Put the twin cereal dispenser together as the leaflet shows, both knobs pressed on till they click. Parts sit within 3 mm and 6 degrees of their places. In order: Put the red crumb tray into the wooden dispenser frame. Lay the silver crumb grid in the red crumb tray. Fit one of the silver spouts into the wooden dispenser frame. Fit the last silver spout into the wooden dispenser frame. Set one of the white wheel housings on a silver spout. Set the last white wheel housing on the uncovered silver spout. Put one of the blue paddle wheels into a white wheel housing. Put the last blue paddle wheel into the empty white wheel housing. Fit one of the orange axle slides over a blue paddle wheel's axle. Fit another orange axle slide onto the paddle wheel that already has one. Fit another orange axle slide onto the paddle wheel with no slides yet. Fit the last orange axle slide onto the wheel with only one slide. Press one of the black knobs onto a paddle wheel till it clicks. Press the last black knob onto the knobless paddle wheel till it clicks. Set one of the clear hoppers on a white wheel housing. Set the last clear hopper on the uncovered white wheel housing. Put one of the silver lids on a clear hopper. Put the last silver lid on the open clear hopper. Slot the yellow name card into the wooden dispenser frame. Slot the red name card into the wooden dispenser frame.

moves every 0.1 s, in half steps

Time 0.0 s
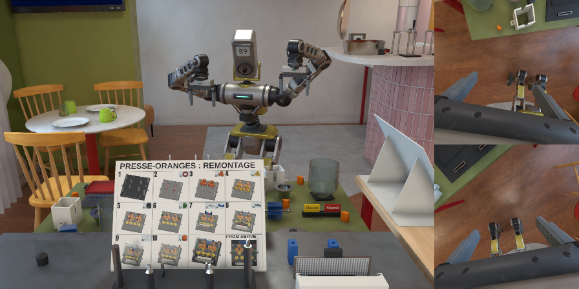C519 R478612732500600500407500538110e441589785 L586596707500600500407500538110e629563761

hold
hold
L498500501500498503500
L497500503501494507500
L493502504500490513500e509500511
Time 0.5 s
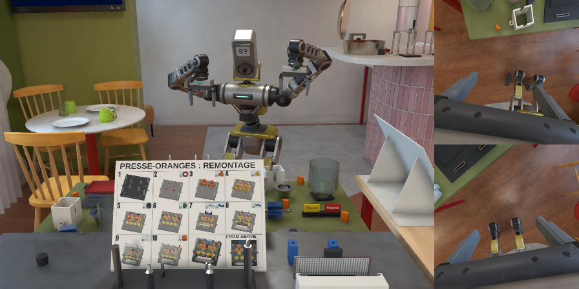C519 R478612732500600500407500538110e441589785 L586596707496600500406497535110e630563761

L490502506501486517500e513500515
L486500509500482521500e518502519
L484500509502476527500e522506520
L479496510504472533500e525508523
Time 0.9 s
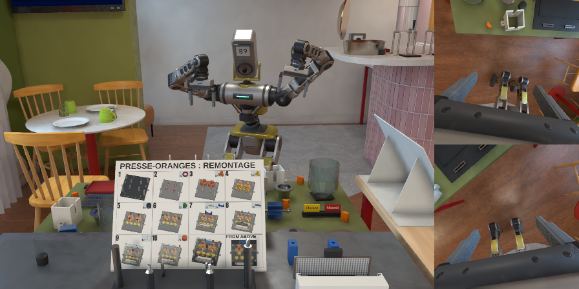C519 R478612732500600500407500538110e441589785 L583596709479598499404480520110e633564765

L475492511508468538500e528510526
L472488513512464545500e532514528
L469482513516460550500e534518531
L468474512521456556500e537522531
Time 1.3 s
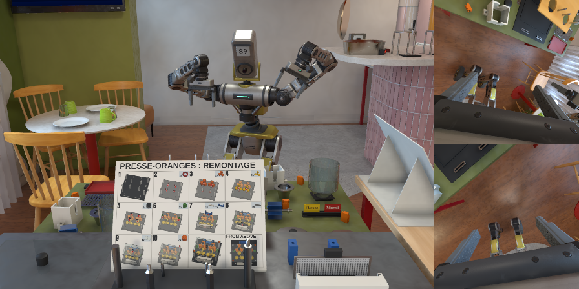C519 R478612731500600500407500538110e441589785 L576593712448585498415448491110e640567771

L467464510528454560500e537526531
L468454506534452565500e539530530
L473446502542452569500e539536530
L480438498552452574500e537540529
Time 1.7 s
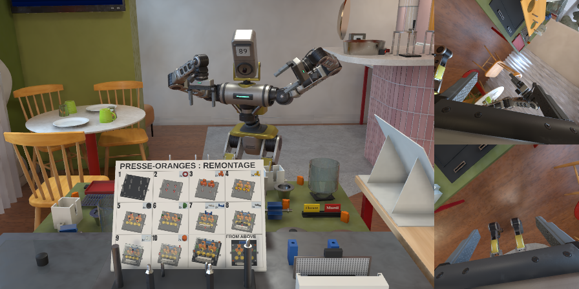C519 R478612732500600500407500538110e441589785 L570582713415552493458425449110e648573777

L491430492562454579500e538546526
L500426484573458583500e537550522
L513430476581464586500e534554518
L524438467591470588500
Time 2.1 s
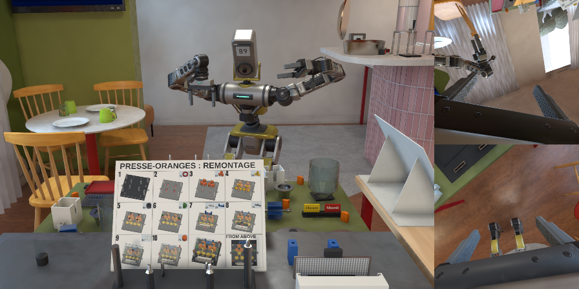C519 R478612732500600500407500538110e441589785 L571567709402501479519460410110e655583782

L533452459599476589500
L537470451606486591500
L536494446612494589500e520566493
L527522443618502586500e515564487
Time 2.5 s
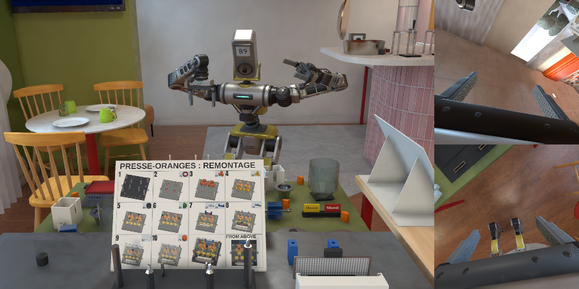C519 R478612731500600500407500538110e441589785 L578563698417467455523552418110e661596783

L513546444621508584500e510560481
L496568449624512578500e506554476
L479584457620516571500e501548470
L467592467617514561500e497542466
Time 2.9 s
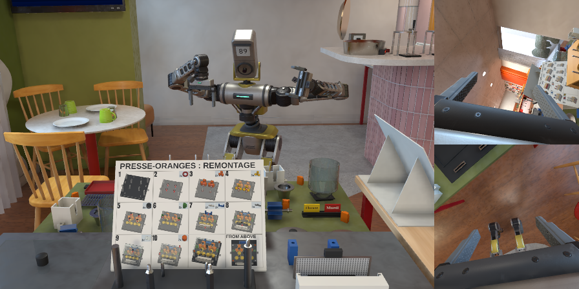C519 R478612732500600500407500538110e441589785 L576578688429475434474596492110e662607778

L459594477611512550500e493536461
L457590486605508540500e491528458
L459586492598504530500e488518455
L463578500592498522500e484510456
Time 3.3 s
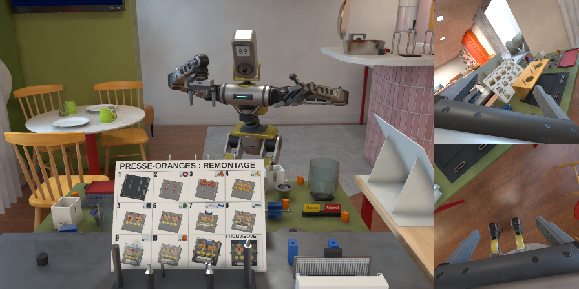C519 R478612731500600500407500538110e441589785 L568597686428508431451565558110e660613770

L468570506585494514500
L473562512579490507500
L478556521572488502500e475496455
Re498498501 L485550529567484496500e479482463
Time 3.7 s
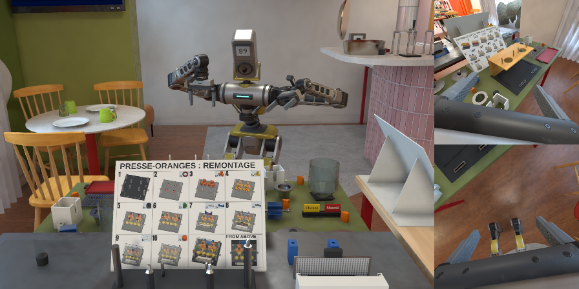C519 R478612731500600500407500538110e441589785 L562610689432542440443522579110e656614760

L493544535563482491500e479476468
L500540540562478487500e477470467
L508534543558476482500e478466471
L516526541547476481500e482468479
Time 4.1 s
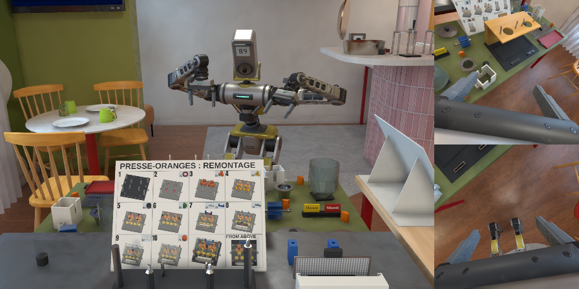C519 R478612732500600500407500538110e441589785 L563618697446570454432496573110e651608754

L522518539541474481500e483468483
L525512536536474480500e483466486
L528506534529476478500e485468489
L530504532524476479500e485468492
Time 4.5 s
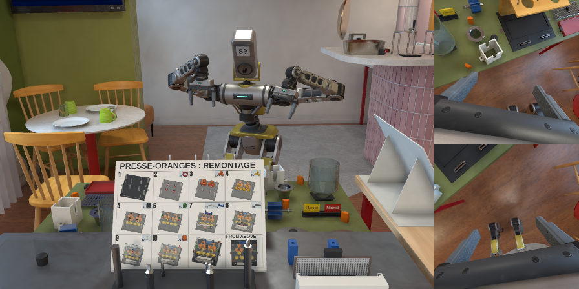C519 R478612732500600500407500538110e441589785 L568620705466587464419491558110e648602751

L530500529520476480500
L529496525516478481500
L525494521513482484500e490478498
L521494519510484487500e493478501
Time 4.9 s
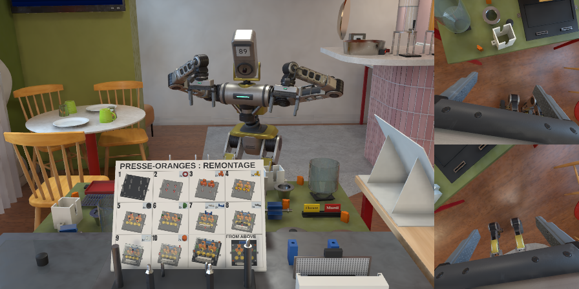C519 R478612731500600500407500538110e441589785 L574619710482594470410496544110e646597750

L519496516507488489500e496486501
L515496511506492492500e497490500
L508498506503494495500e497492500
L503498503
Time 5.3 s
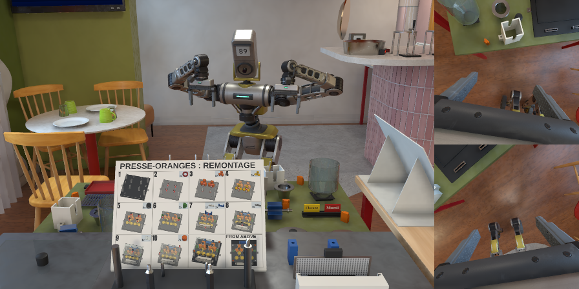C519 R478612732500600500407500538110e441589785 L577618712489595472407500538110e645594751

L501500502
hold
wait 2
B503500497
B512500487
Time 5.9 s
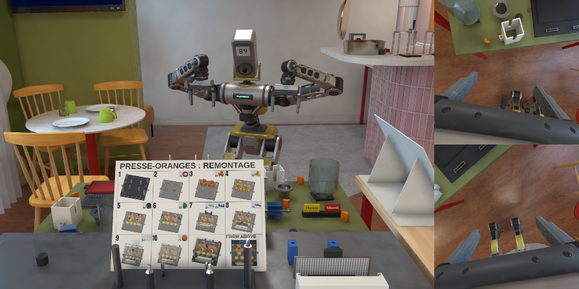C519 R478612732500600500407500538110e441589785 L577618712488595472408500538110e645594750

B526499472
L496502495502500499500 B540498457
R496502498 B550498446
B558497438
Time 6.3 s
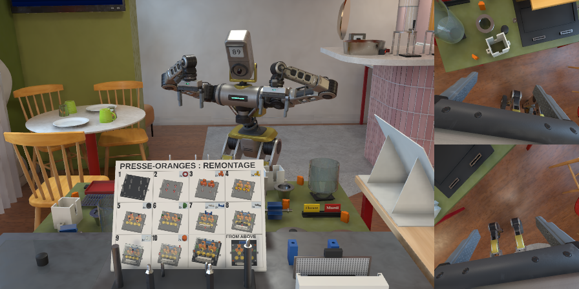C519 R461612726500600500412500548110e430589783 L556618695486596474412500548110e629594725

R498500501 B562496433
L497500500 B563496432
B561496434
B556497439
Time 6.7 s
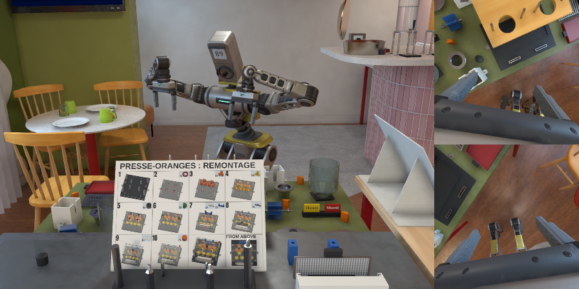C519 R430612721500600500424500565110e411589783 L517618672481596478424500565110e594594687

R500500500 B548498448
B537499460
B524499473
R503498500 L504498502 B510499488
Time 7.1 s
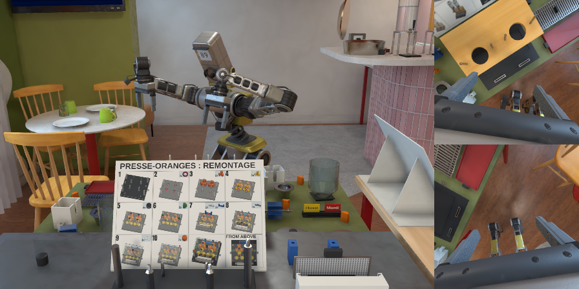C519 R409613721500600500432500574110e399589785 L490619661479596480432500574110e569594666

R504498499 L506498500 B506500505
B511500521
L500502497 B522501536
L499502498 B532501549
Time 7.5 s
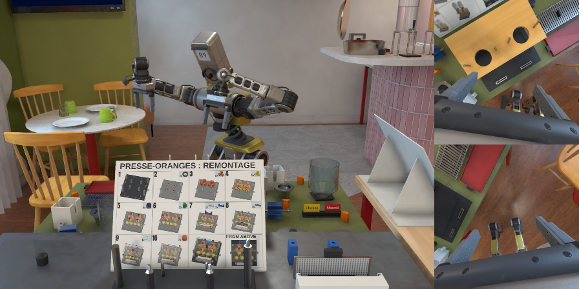C519 R410612712500600500429500570110e396589776 L493618657479596479429500570110e571594666

B540502560
R500500497 B546503568
B548503572
R502500499 L502502499 B548503573
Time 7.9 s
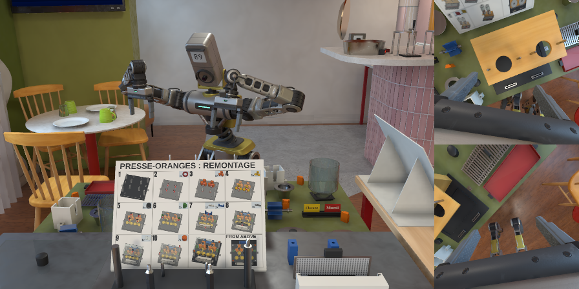C519 R412612680500600500417500555110e387589740 L505618642484596475417500555110e580594667

R503500500 B546503571
B543503566
R500500500 B537502557
B528501545
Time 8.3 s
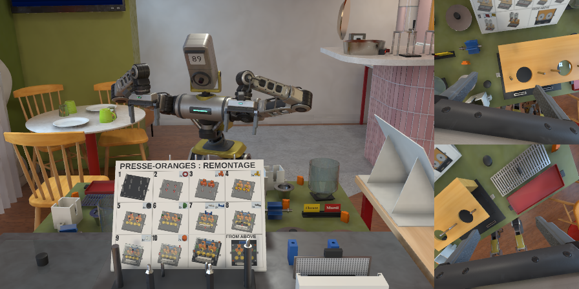C519 R421612649500600500407500538110e385589703 L520619630489596473407500538110e588594669

L498498501 B519501530
B509501515
R497500503 L497498500
hold
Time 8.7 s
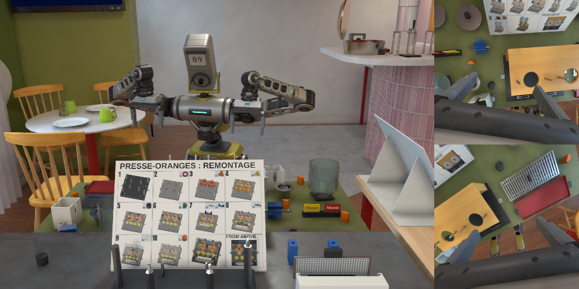C519 R425612641500600500405500532110e386589692 L525618627490596472405500532110e591594670

L498500501
hold
hold
hold
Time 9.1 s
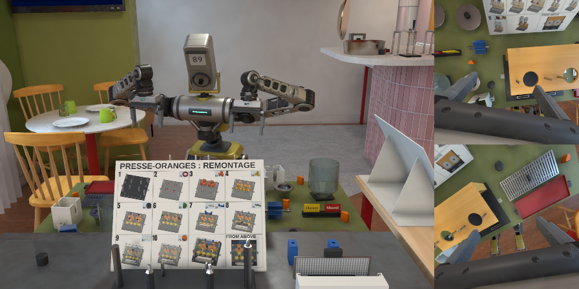C519 R425612642500600500405500532110e385589693 L525618628490596472405500533110e591594670

R473526499488496495500e457506533
R446554498474494488500e418514570
R422574501466492482500e397542592
R418582502463490478486e401570600
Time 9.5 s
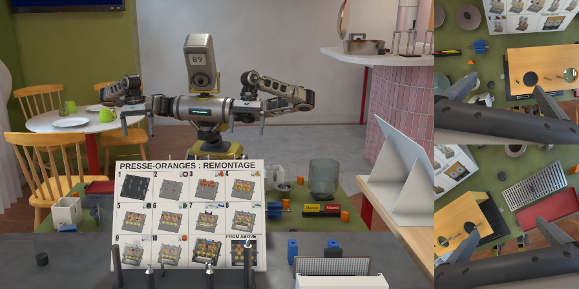C519 R413624641510598481405515526110e372593704 L525618628490596472405500533110e591594670

R412588504462490480500e411586609
R406586506465490483469e429582615
R401578510468492487500e449566614
R398570513469492492481e465552613
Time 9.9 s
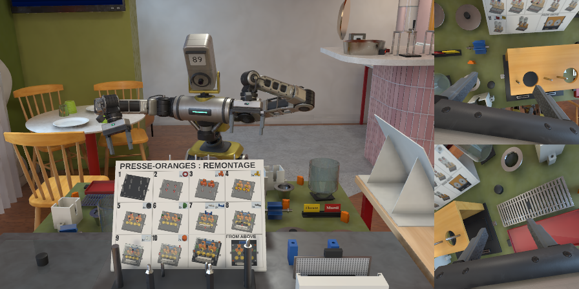C519 R393642643523588459406531514064e356610728 L525618628490596472405500533110e591594670

R398564516472494498500
R395564518474494501486
R393564522475494505500
R394568529477496509500
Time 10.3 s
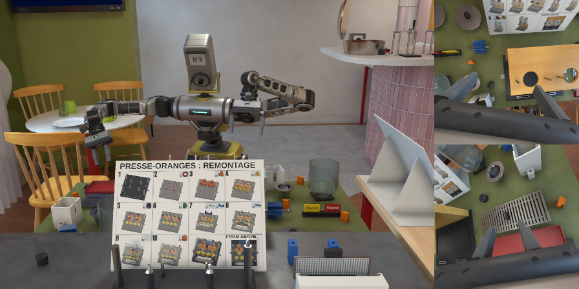C519 R371656647524579444405531503044e353617748 L525618628490596472405500533110e591594670

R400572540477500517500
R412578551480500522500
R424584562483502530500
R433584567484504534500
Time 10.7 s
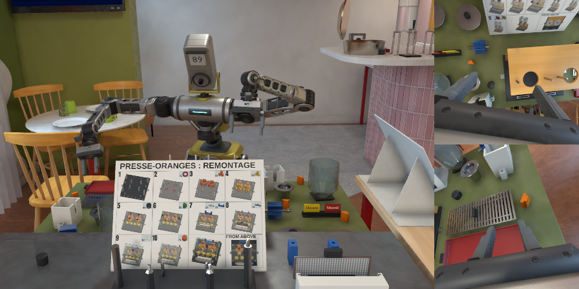C519 R353673659510574433401514501044e355618764 L525618628490596472405500533110e591594670

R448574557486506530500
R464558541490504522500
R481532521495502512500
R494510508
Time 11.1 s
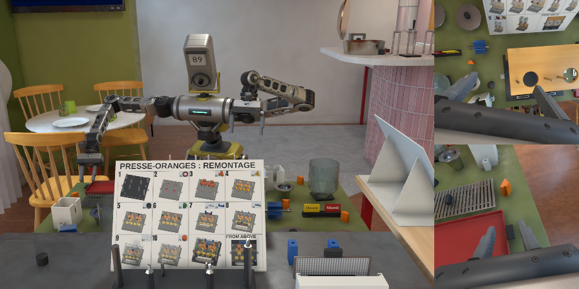C519 R346683666498569428400500503044e357616771 L525618628490596472405500532110e591594670

hold
hold
hold
R520500496
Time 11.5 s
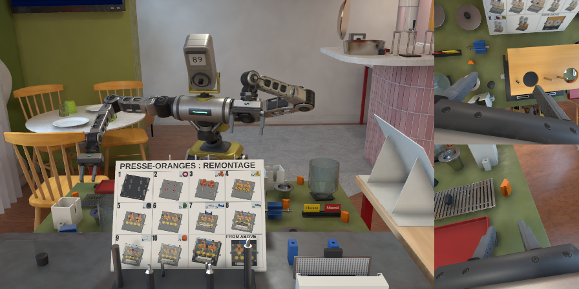C519 R346683666498570428400500503044e357616771 L525618628491596472405500533110e591594670

R539500496499502498500
R545498501
R538496507500502500500
R521498506
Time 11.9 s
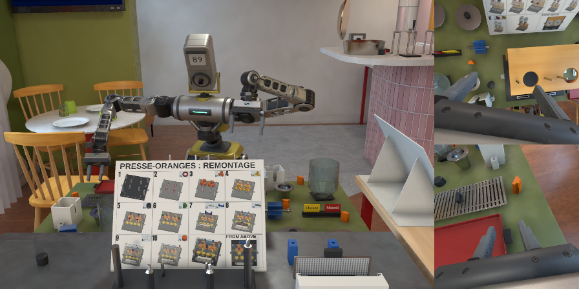C519 R355682667497569428400500504044e358616772 L525618628491596472405500533110e591594670

R507500502
hold
hold
R501512507500502500500
R500526513
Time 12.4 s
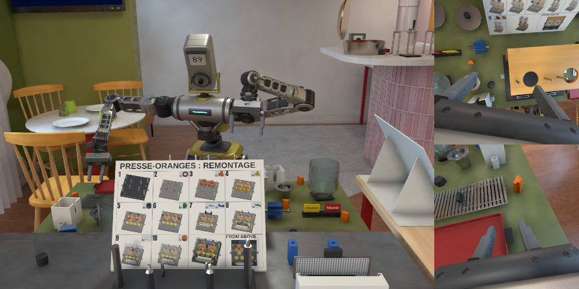C519 R355683667497569428400500505044e358616773 L525618628490596472405500533110e591594670

R501536510
R501536504
R501524502
hold
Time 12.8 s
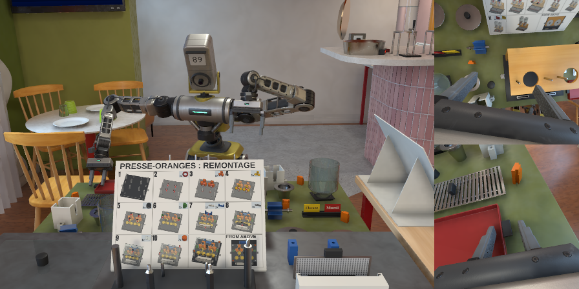C519 R355690669496569428400500505044e357617771 L525618628491596472405500533110e591594670

hold
R500498500500500500465
hold
hold
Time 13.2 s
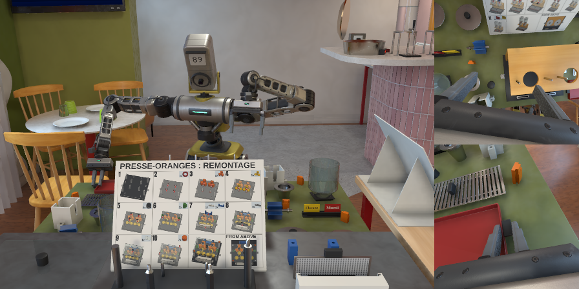C519 R355690669496569428400500505021e357617771 L525618628490596472405500532110e591594670

R499500498
hold
hold
hold
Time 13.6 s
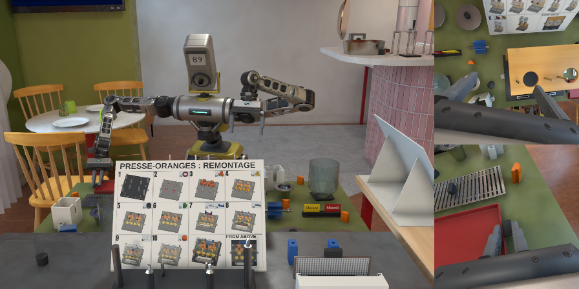C519 R355690669497569428400500505021e357617771 L525618628490596472405500532110e591594670

R500480500
R503460497
R529442488499500498500
R562438477
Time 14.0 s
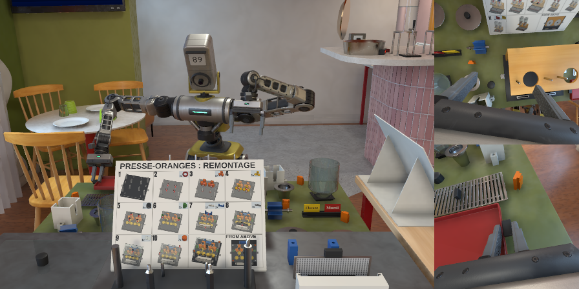C519 R357683668496569428400499505021e358615773 L525618628491596472405500532110e591594670

R591450465497498497500
R607470459498498494500
R614488458498498494500
R617496462e483526420
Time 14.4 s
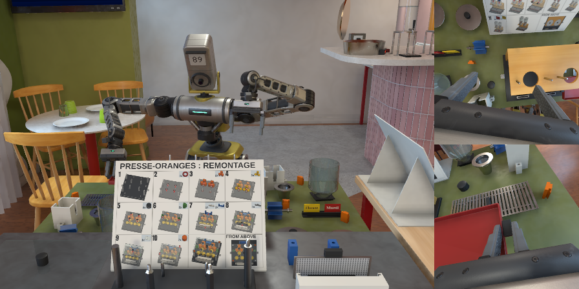C519 R378675660497569427400501505021e355619765 L525618628491596472405500532110e591594670

R620500462499496496500
R620498462499496496500
R620500472
R619498483
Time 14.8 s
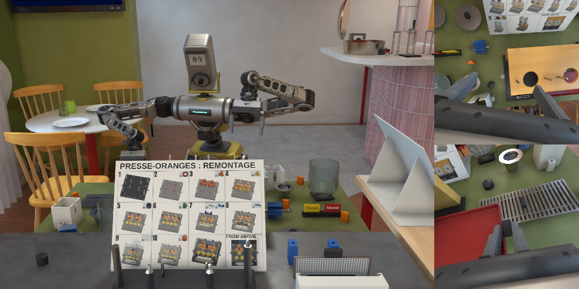C519 R403675652498568427400502504021e354626743 L525618628491596472405500532110e591594670

R623504493e530540383
R624512498502498499500
R620518493
R613524488502498499500
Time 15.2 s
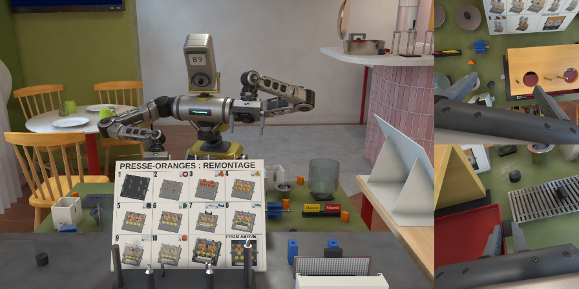C519 R429677650498569427400501503021e363636717 L525618628491596472405500532110e591594670

R588522483502498499500e568536413
R558518479
R526512472
R507514468
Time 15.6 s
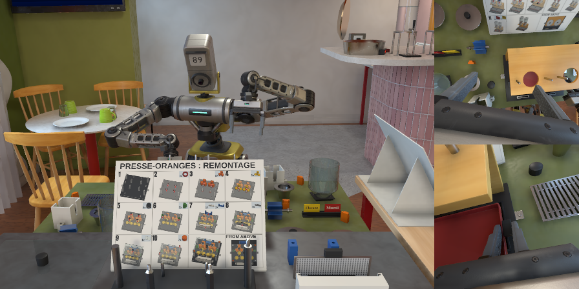C519 R442682646498569428400500503021e373642704 L525618628491596472405500533110e591594670

R498514467
R498512470
R500506482
R499502493
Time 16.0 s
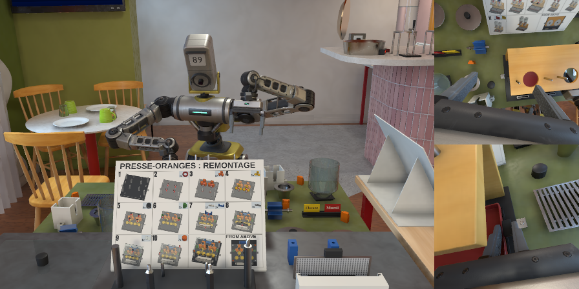C519 R442684640498569428400501503021e375643703 L525618628491596472405500533110e591594670

hold
hold
R501498502499502498500
R498496501494502500500
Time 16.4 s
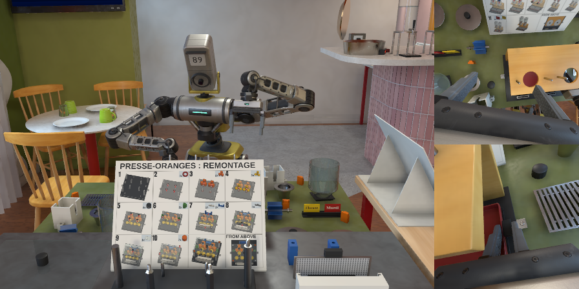C519 R442684640498569428400500503021e375643703 L525618628490596472405500533110e591594670

R497494503489502499500
R496500501
R498506501496502498500
R501508502
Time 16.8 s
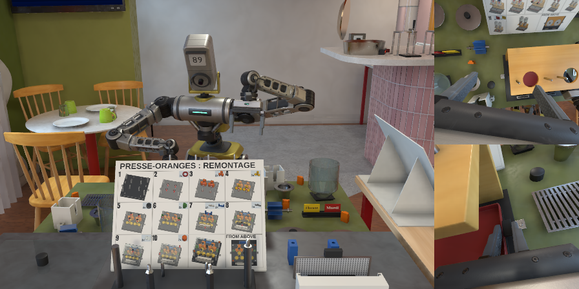C519 R441685640497565424400500505021e374644704 L525618628490596472405500533110e591594670

R504504505
R505502506
R506502508
R505506506503500497500
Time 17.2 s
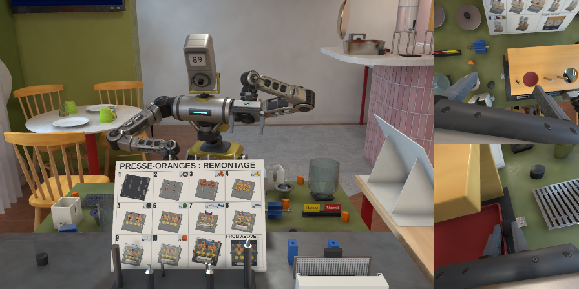C519 R442685641496565424400500505021e375645704 L525618628490596472405500532110e591594670

R504510502507500496500
R501512502507498496500e500490497
R500510500506498498500e499492498
R497508500
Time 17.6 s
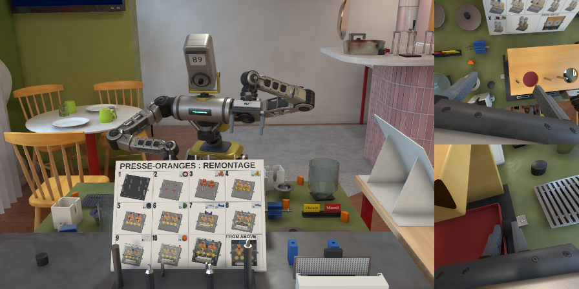C519 R442687640498568426400502504021e375644704 L525618628490596472405500533110e591594670

hold
hold
hold
hold
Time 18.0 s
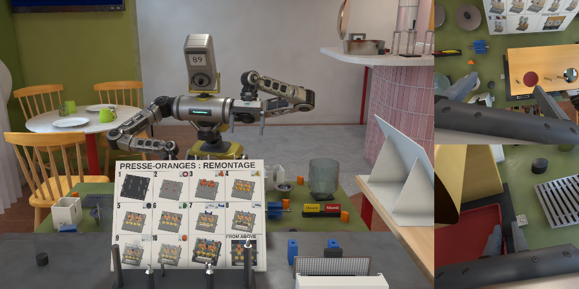C519 R442688640498569427400502504021e375644704 L525618628490596472405500532110e591594670

R497498500
R496494498497502500500
R496488498496502501500
R495484497494502502500
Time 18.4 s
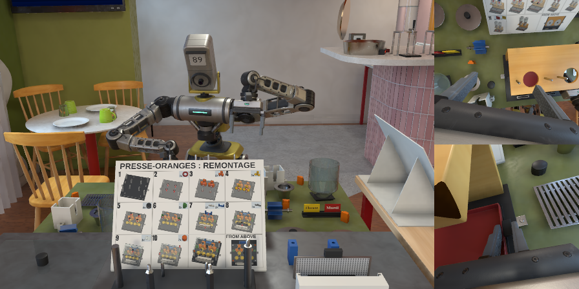C519 R442686640498568426400501504021e375644704 L525618628490596472405500532110e591594670

R493484495494502502500
R493488495
R495496497497502500500
R499504498
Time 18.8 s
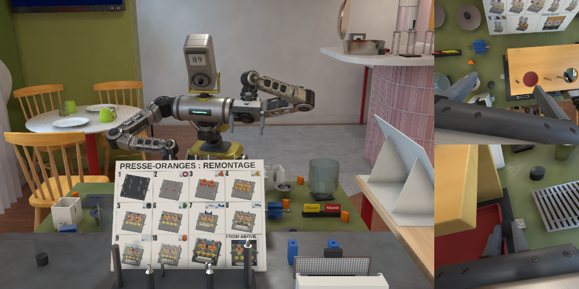C519 R441685640497566425400499504021e374644704 L525618628490596472405500533110e591594670

R502506499
R503504500
R505504503
R509504508
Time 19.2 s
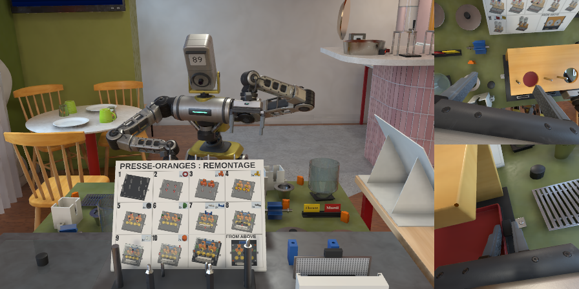C519 R441686640496566425400499504021e375644704 L525618628490596472405500533110e591594670

R509504508
R505508503503500497500
R500512503509500498500
R498512501
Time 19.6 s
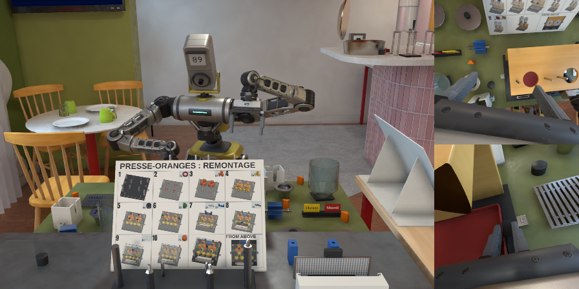C519 R442687640497568426400501504021e375645703 L525618628490596472405500532110e591594670

R498510501504500499500
R497508500
hold
hold
R498506501504500502516
